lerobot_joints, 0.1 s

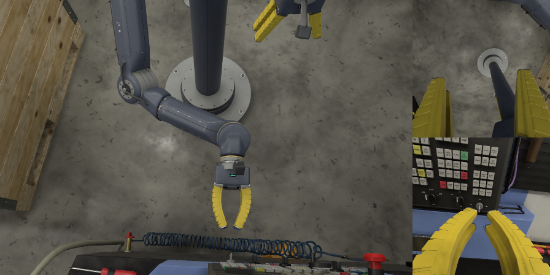R joints 44 14 -48 83 -21 -75 -84, 839 -172 1033, 95 -31 0, -31 -95 0, 17. L joints 102 27 -76 119 -116 126 -141, 440 74 1204, 0 0 -100, -19 -98 0, 110. Camera 852 -236 1873, -29 8 -95, 26 97 0
{"right_j1.pos": 44.0, "right_j2.pos": 14.3, "right_j3.pos": -48.4, "right_j4.pos": 82.7, "right_j5.pos": -21.2, "right_j6.pos": -75.3, "right_j7.pos": -84.4, "right_grip.pos": 15, "left_j1.pos": 101.8, "left_j2.pos": 27.0, "left_j3.pos": -76.4, "left_j4.pos": 118.9, "left_j5.pos": -115.7, "left_j6.pos": 126.0, "left_j7.pos": -140.6, "left_grip.pos": 100}

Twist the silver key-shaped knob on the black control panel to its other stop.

{"right_j1.pos": 44.1, "right_j2.pos": 14.2, "right_j3.pos": -48.4, "right_j4.pos": 82.5, "right_j5.pos": -21.2, "right_j6.pos": -75.1, "right_j7.pos": -84.4, "right_grip.pos": 14, "left_j1.pos": 101.8, "left_j2.pos": 27.0, "left_j3.pos": -76.4, "left_j4.pos": 118.9, "left_j5.pos": -115.7, "left_j6.pos": 126.0, "left_j7.pos": -140.6, "left_grip.pos": 100}
